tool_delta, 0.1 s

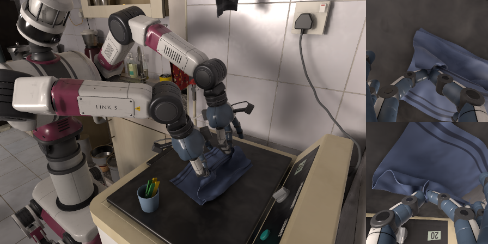R 46 396 497, 38 91 18, -1 -19 98, 0, tips 0 -11 145, 23 78 145, 0 6 148, -23 77 146. L 128 396 595, 26 96 -11, -39 0 -92, 0, tips 0 11 145, 23 -77 145, 0 -5 146, -23 -78 145. Camera 459, -1 46 89, 100 3 0

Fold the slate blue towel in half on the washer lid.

R504500500502501501501t500517492i500500500m500474485r500500500 L497501500t500468480i500500500m500542465r500500500
